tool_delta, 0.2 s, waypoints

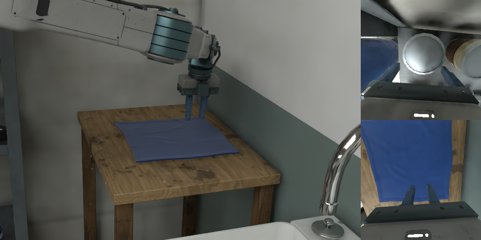R 64 495 1366, -5 99 9, 95 2 32, 31. L -1258 459 1220, 0 100 0, 94 0 33, 110. Camera 1439, 2 35 94, 100 -4 0

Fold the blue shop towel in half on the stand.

R464550513499511501500 L500500500500500500500
